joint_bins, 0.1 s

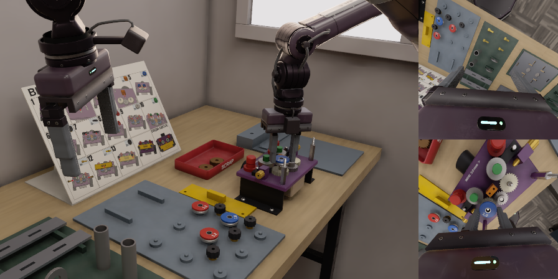R joints 100 48 -122 101 -64 2 6, 469 -253 108, 0 0 -100, -70 -72 0, 40. L joints 132 43 -137 90 -71 37 152, 524 286 304, -4 -14 -99, -36 93 -11, 110. Torso joints 845. Base. Camera 85 652 541, 51 -77 -38, -82 -57 3

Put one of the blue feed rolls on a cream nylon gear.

127 127 128 128 129 127 128 85 128 128 128 128 128 128 128 255 128 128 128 128
